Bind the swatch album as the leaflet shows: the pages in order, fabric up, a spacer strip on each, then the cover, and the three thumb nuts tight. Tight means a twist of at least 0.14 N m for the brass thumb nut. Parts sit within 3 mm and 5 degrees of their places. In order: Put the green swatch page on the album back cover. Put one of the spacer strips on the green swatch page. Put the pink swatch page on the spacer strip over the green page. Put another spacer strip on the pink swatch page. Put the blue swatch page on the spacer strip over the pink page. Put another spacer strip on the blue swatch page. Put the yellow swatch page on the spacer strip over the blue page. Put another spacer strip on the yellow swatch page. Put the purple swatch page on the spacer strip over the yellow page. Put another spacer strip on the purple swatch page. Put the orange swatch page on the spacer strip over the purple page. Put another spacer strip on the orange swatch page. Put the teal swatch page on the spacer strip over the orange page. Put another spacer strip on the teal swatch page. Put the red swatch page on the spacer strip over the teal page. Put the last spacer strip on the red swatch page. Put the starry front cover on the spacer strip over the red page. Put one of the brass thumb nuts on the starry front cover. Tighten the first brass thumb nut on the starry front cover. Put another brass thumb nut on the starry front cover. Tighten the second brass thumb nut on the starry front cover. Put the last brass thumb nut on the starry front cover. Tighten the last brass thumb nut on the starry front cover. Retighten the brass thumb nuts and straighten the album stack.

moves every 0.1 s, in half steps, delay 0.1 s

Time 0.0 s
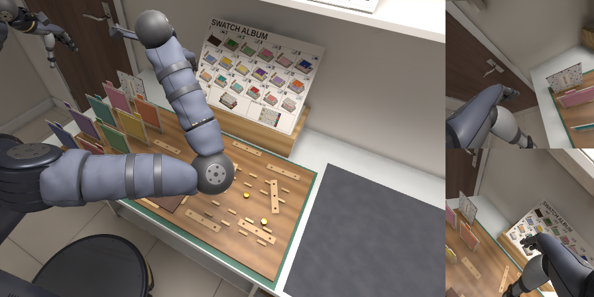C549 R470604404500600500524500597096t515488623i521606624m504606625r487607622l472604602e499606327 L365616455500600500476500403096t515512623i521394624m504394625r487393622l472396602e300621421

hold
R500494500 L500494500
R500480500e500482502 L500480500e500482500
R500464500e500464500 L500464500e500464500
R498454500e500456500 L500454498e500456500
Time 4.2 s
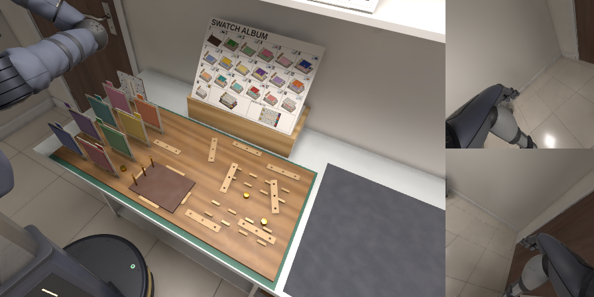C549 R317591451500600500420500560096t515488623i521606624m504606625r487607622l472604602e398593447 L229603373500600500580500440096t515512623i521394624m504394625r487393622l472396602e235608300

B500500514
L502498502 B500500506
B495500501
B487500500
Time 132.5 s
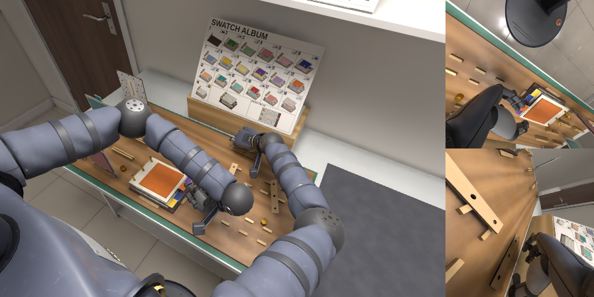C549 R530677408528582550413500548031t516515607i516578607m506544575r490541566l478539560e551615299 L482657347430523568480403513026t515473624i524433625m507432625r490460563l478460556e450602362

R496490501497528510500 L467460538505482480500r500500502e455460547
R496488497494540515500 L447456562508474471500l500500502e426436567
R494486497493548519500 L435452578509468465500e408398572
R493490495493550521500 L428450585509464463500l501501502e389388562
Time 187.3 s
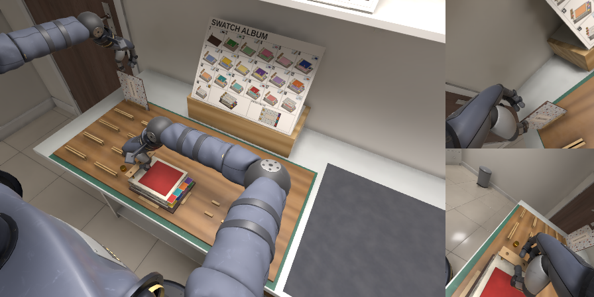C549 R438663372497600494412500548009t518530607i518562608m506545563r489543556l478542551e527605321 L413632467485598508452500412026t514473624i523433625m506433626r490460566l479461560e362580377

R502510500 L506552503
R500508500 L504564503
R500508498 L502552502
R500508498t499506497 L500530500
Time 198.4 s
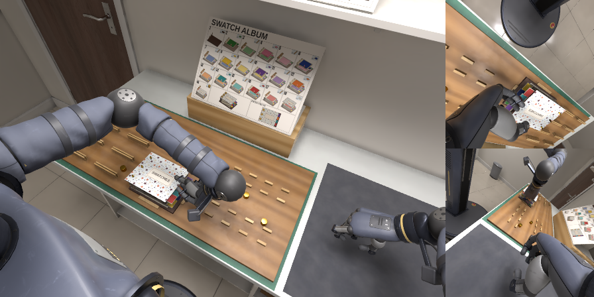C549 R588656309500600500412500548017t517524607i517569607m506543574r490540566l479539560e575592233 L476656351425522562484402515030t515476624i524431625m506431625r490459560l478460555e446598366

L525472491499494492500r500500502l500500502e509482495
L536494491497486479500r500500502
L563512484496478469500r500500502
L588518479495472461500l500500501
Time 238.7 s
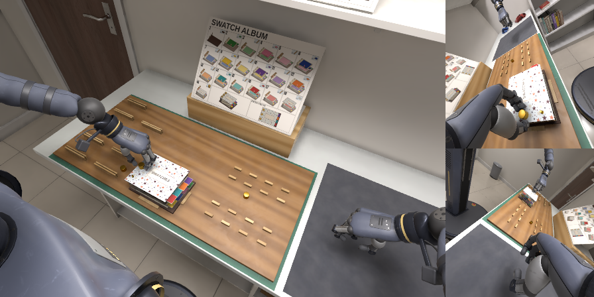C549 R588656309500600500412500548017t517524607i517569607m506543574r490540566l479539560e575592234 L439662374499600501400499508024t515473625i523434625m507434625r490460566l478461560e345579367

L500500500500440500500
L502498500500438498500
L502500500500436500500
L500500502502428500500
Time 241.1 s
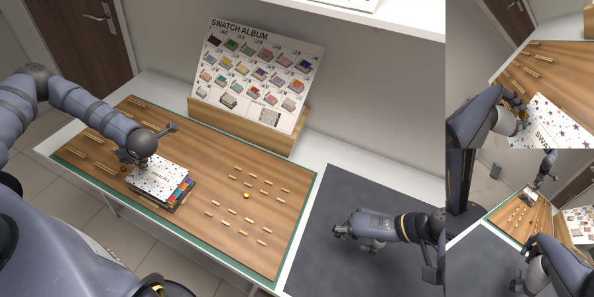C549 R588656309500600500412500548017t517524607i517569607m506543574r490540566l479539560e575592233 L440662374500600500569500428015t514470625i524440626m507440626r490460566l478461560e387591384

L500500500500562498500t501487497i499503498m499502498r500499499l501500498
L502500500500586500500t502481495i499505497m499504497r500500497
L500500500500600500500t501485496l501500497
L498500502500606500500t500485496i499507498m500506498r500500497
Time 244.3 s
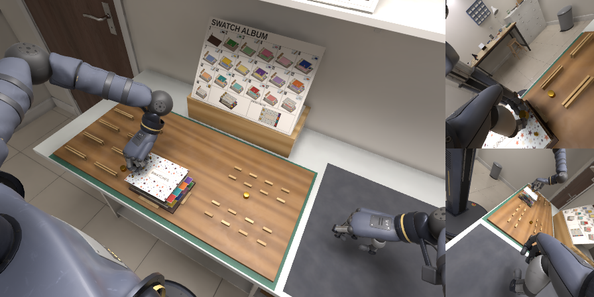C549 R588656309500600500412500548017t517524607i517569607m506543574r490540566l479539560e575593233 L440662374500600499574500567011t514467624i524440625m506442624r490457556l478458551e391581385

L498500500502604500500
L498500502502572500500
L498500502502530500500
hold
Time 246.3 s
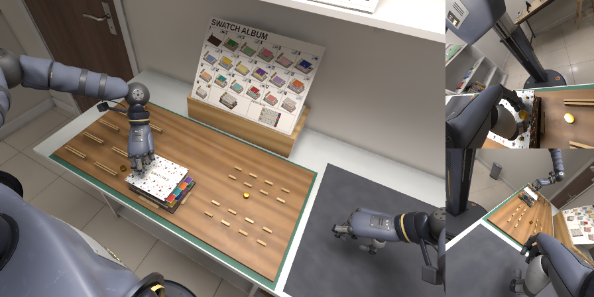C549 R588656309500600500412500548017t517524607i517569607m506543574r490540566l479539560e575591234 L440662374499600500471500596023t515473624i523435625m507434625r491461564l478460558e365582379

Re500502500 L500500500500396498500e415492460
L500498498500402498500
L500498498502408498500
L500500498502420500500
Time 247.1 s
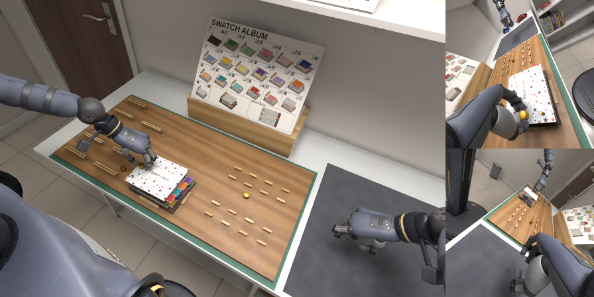C549 R588656309500600500412500548017t517524607i517569607m506543574r490540566l479539560e575592234 L440662374500600500400500507023t515473624i523435625m507434625r490460566l479461559e345580367

Re500496500 L500500500500438500500e480542483
Re498506498 L500498502500438500500e487540488
L498500502500430500500e497544494
L500500502502416500500e515554506
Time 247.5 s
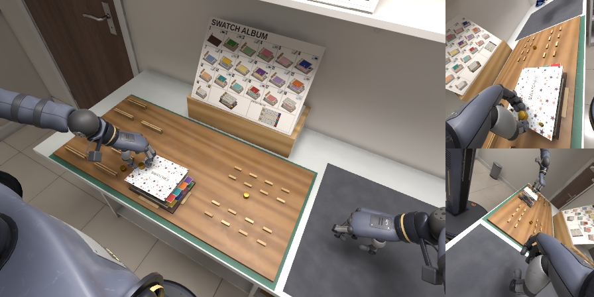C549 R588656309500600500412500548017t517524607i517569607m506543574r490540566l479539560e575592233 L440662374500600499407499463023t515473624i523435625m507434625r490460566l479461559e341588364

L502498502502408500500
L502498500502414498500
L502500500502428500500
L500502500500448502500
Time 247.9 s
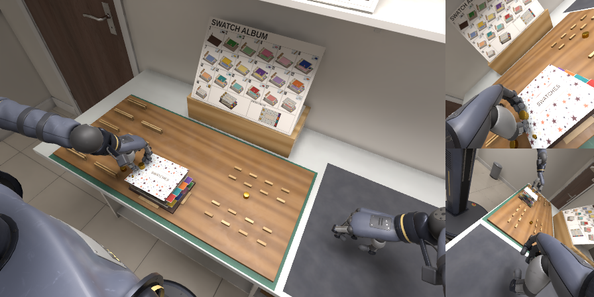C549 R588656309500600500412500548017t517524607i517569607m506543574r490540566l479539560e575592233 L439662374501600500447500415023t515473624i523435625m507434625r490460566l479461559e347598367

L500502500500468502500
L500502500500486502500
L500500500
L500498500500500500500
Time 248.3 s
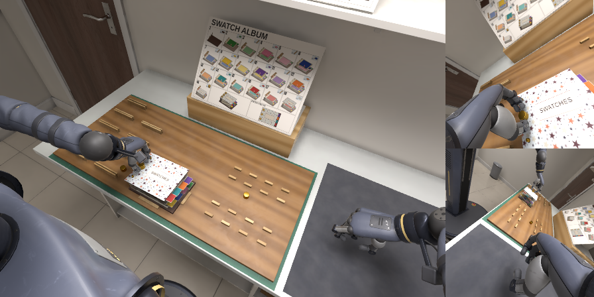C549 R588656309500600500412500548017t517524607i517569607m506543574r490540566l479539560e575592233 L440662374500600500472500404023t515473624i523435625m507434625r490460566l479461559e354603371

hold
L500500498500494500500t500495500i501505500m500504500
L498500498500480502500
L498500500500476502500i500505500m500504500
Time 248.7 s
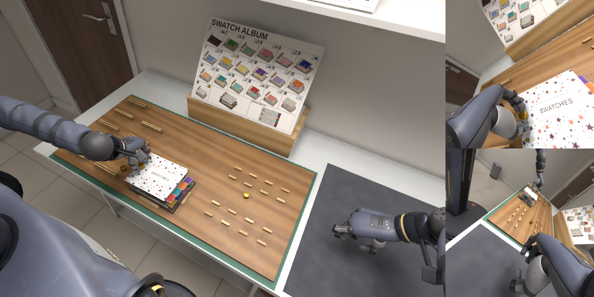C549 R588656309500600500412500548017t517524607i517569607m506543574r490540566l479539560e575592233 L439662374500600500476500403019t515470624i524437625m507436625r490460566l479461559e355603371

L502500500500490500500i500505500m500504500
L502500500500514500500t500501500i500501500m500504500
L500500500500540500500t501498500i500501500m499500500
L498500498500564500500t501490498i499503499m499502499r500500499l500500499
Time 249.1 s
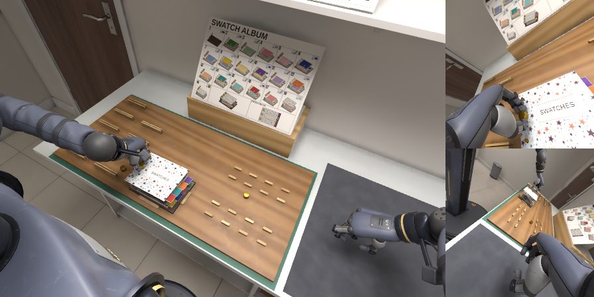C549 R588656309500600500412500548017t517524607i517569607m506543574r490540566l479539560e575592233 L440662374500600500475500403015t514470625i524441626m507440625r490460566l479461559e357604372

L498500498500588500500t501485496i499506498m500504498r500500497l500500497
L500500498500598500500i499507497m500505497l501500497e433450461
L500498500500588498500t500487495i498508497m500506497r500500497
L500498500498578498500t497486495i498508497m500507497r499500497l501499498e472462482
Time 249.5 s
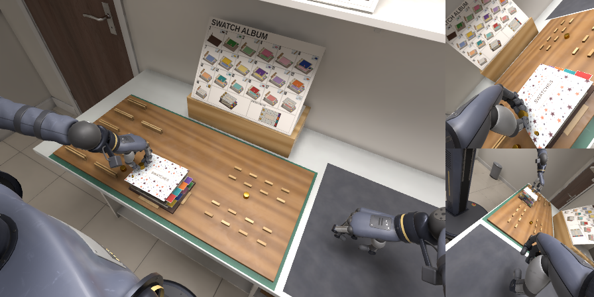C549 R588656309500600500412500548017t517524607i517569607m506543574r490540566l479539560e575592233 L440662373499600500423499437011t518466624i524441625m506440625r491460563l479461556e344596365

L500498502498560498500l500500498
L500498502500532498500t494487495r500500497l500500498
Lr500499497l500500498
hold
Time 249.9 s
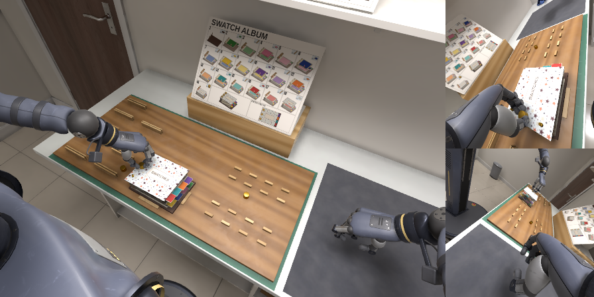C549 R588656309500600500412500548017t517524607i517569607m506543574r490540566l479539560e575592233 L440662374500600500405500467010t519466624i524441625m506440624r490460559l479461554e340590362

Lt492487495r500499498l500499498
Lt493480492i498511496m500510496r500499498
L500500500t494474489i498513495m500512494l500499499
L502500500500506500500t495473488i498513495m500513494r500499499l500499499
L502500500500516500500r499499499l500499499
L500502502500530500500t494474488i497511496
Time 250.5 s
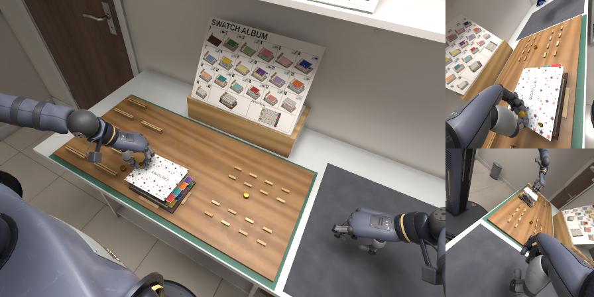C549 R588656309500600500412500548017t517524607i517569607m506543574r490540566l479539560e575592233 L440662374500600500405500468009t519466624i524444624m506440624r490458557l478459552e340590362

L500502500500542500500
L500502500500548500500
L500502502500552500500
L500502502500552500500t492474488
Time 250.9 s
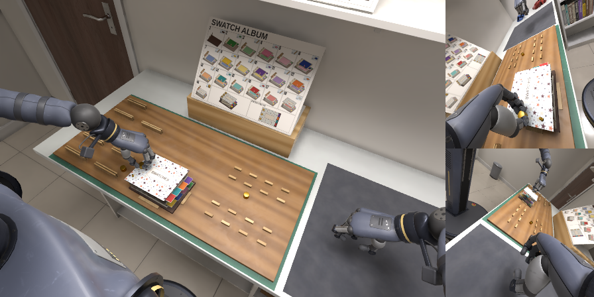C549 R588656309500600500412500548017t517524607i517569607m506543574r490540566l479539560e575592233 L440662374500600501400500496009t519465624i523444625m506440624r490458556l478459551e341589363

L500500502500552500500
L502500500498552500500
L502500498498552502500
L502500498500554502500e533504525
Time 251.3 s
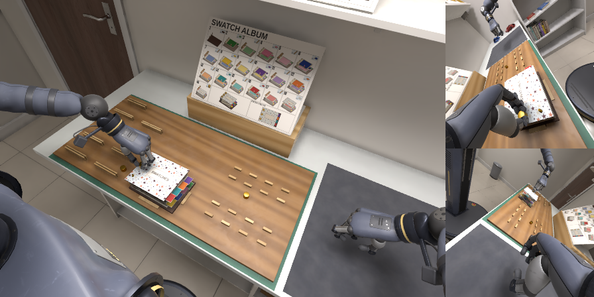C549 R588656309500600500412500548017t517524607i517569607m506543574r490540566l479539560e575592233 L439662374501600500406500533009t519466624i523444625m506440625r490458556l478459551e344590366

L502500502500552500500t492474488i499506497m499514493
L503500504500552500500i500503498
L507502505500552500500i501499500m498515492
L507502505500552500500t492478490i499504498m499514493e545502526
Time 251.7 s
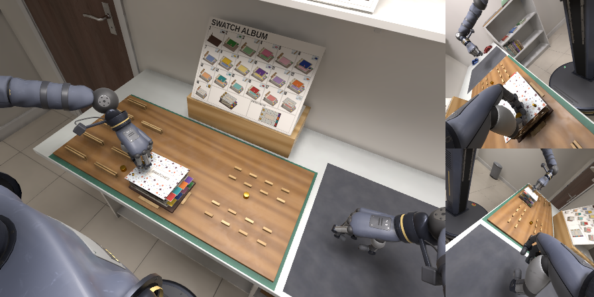C549 R587656309500600500412500548017t517524607i517569607m506543574r490540566l479539560e575592233 L439662373500600500425500566003t516463623i522451622m507439625r490458556l478459551e351591371

L508502503500552500500t492477490i499506498m499516493
L510500503502552500500
L510502503502552500500
L509502505500542500500t501476489i498507497m500513494
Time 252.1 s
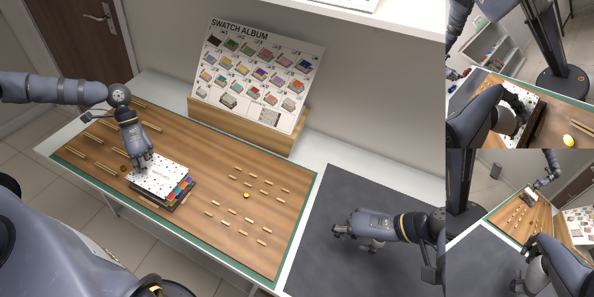C549 R587656309500600500412500548017t517524607i517569607m506543574r490540566l479539560e575592234 L438662373500600500456501590000t518460622i523451622m506443624r490458556l478459551e359592376

L511502506500522500500
Lt500477489m499512495
Lt498477489i498510496
hold
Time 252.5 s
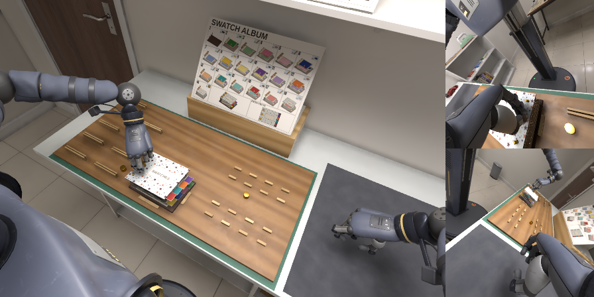C549 R587656309500600500412500548017t517524607i517569607m506543574r490540566l479539560e575592233 L439662373500600499474501596000t521458622i522448623m507444624r490458556l478459551e364593378

L509502505502502500500t497481491i499509496m500510495
L509502505502506500500t495496498i500500499m501501499r500501503l500501501
L509502505502498500500t494513502i501490501m501489501r500501504l501502506
L507502505502480500500t493521503i502485501m500487501r500502508l501502505
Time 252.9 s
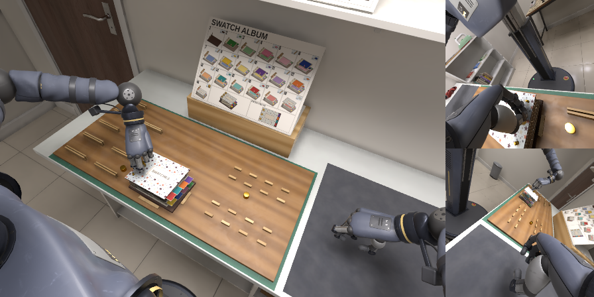C549 R587656309500600500412500548017t517524607i517569607m506543574r490540566l479539560e575592233 L439662373500600499476501597000t522456622i523446624m507445624r490458557l478459551e365593378

L506500503500460500500t491523503i501488501m500486501e471494488
L503500506500436500500t489525503i500492500m500493501r500501505l500500502
L503502508502416500500t488521501
L500504502500402500500t496506500l500500502e429486460
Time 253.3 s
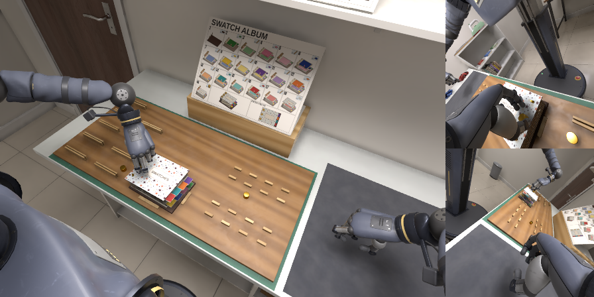C549 R588656309500600500412500548017t517524607i517569607m506543574r490540566l479539560e575592233 L440661373500600500450500586030t517476624i524432625m507430625r490460564l478461556e359592375

L498500498500400500500t501497500
L496498497500412500500t503493501l501500502
L498500498500422500500
L500500500500428498500
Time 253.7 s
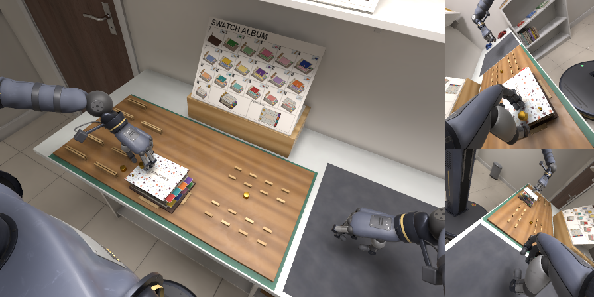C549 R588656309500600500412500548017t517524607i517569607m506543574r490540566l479539560e575592233 L439662374499600500406499534035t514480624i524430625m507429625r490460566l478461559e345589367

L502500498500432498500e475506478
L501500496500436500500e482522481
L500500498500448500500
L500500502502464500500
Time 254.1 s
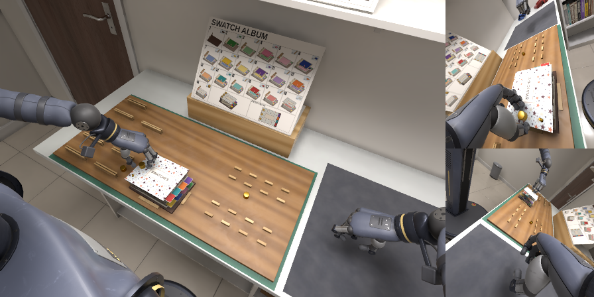C549 R588656309500600500412500548017t517524607i517569607m506543574r490540566l479539560e575592233 L440662374500600500401500484032t515477625i524430625m507429625r490460566l479461559e340591362

L500500502502480500500
L500500500
hold
hold
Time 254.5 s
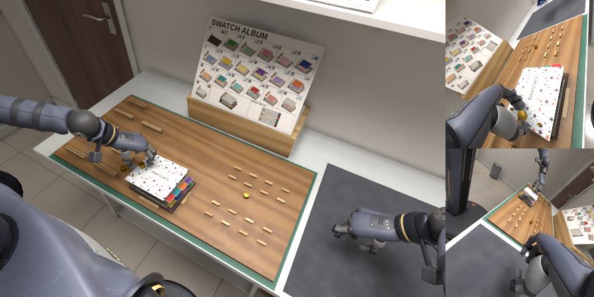C549 R588656309500600500412500548017t517524607i517569607m506543574r490540566l479539560e575592233 L440662374500600500406500467032t515477625i524430625m507429625r490460566l479461559e339592362

L500502502501504494500t500494500i500504501m500505500
L499504504502506488500
L497504504503504492500t500494500i500505500m500506500
L498502502503506496500t500494500i500507500m500506500
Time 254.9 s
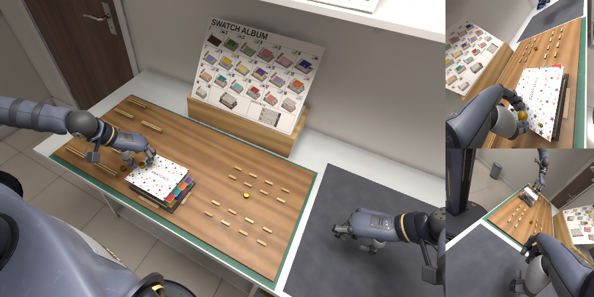C549 R588656309500600500412500548017t517524607i517569607m506543574r490540566l479539560e575592233 L440662374504600501405504469025t515473625i524433626m507433626r490460566l479461559e338592360

L498500500500520500500t500494500i500507500m500506500
L498500500500536502500t500494500i500506500m500506500
L500498500500546500500t500498499i500503499m500502499
L500500500498546500500t501487496i499507498m499506497r500499499l500500499
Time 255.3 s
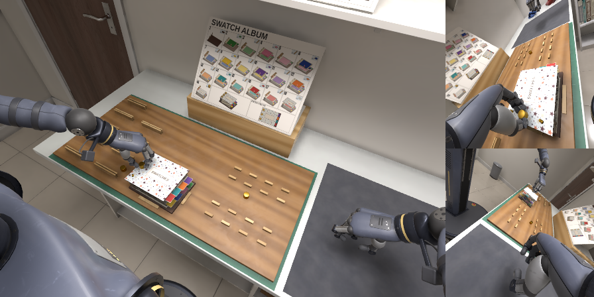C549 R588656309500600500412500548017t517524607i517569607m506543574r490540566l479539560e575592233 L439662374505600501402505483014t515468625i524439626m507438626r490460566l479461559e338591360

L500500500498546500500t502476490i497512495m499511494r500500497l500500497
L500498500500548500500t502468486i497516494m499515493
L502498500500548498500t500476491i498512496m500511495r500500497l501499497
L502498498500548498500t498479492i498511496r500500497l501499498
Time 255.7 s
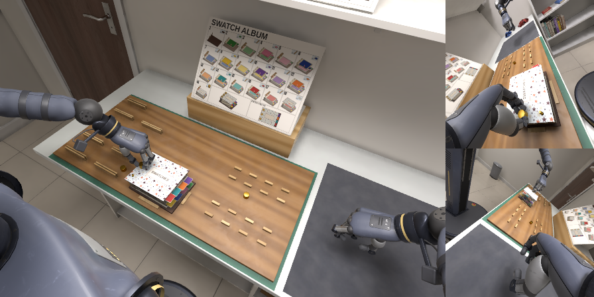C549 R588656309500600500412500548017t517524607i517569607m506543574r490540566l479539560e575592233 L439663375505600499402505518010t518465624i524440626m506440625r490460564l479461557e341591363

L502498498500548500500m500509496l501499498
L500498498500544500500t497476490i497513495m500509496r500500497l500500498
L501498496500528500500t496473488i497514494m500510495l500500498
Lt495470486i497515493m500511494r500499497l500500498
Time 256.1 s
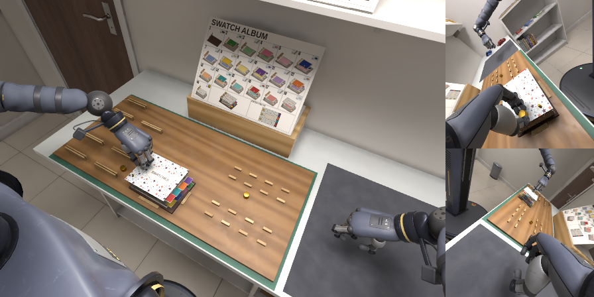C549 R588656309500600500412500548017t517524607i517569607m506543574r490540566l479539560e575592233 L440662375505600497414506550009t520466624i524441626m506442624r490460561l479460554e346593367

Lt494470486i497515494m499511495l500499498
Lr500499498
L500498498500498500500t495478491i498511496m500508496
L500500498500492500500t498493498i499503499m501503499r500500501
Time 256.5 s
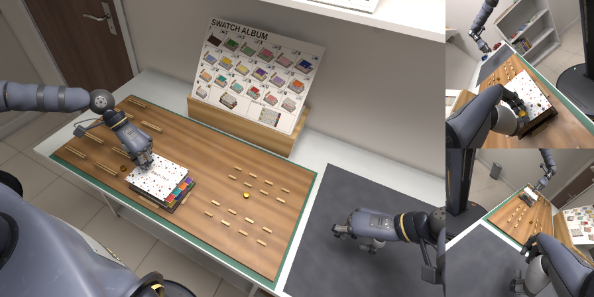C549 R588656309500600500412500548017t517524607i517569607m506543574r490540566l479539560e575592233 L439662374505600497416506554008t520465624i524442625m505442624r490459558l478459552e347594368

L502500498500486500500t501501500i500499500m501499500l500501501
Lt500502500i500497500m501498500
L500498498500496500500t500502500i500496500m501496500
L500496500t500503500i500495500m500496500
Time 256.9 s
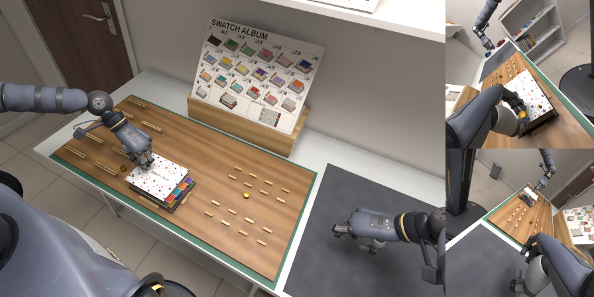C549 R588656309500600500412500548017t517524607i517569607m506543574r490540566l479539560e575592233 L440662374505600497413506548013t521468625i524440625m506440625r490459558l478460552e346593367

L500492502t497508499i500492500m500490500r500500502l500500502
L498486502t495508499m500492500r500501504
L498482500t495505499i499495500r500501504l501501505e498488500
L498482500t497501500r500500504
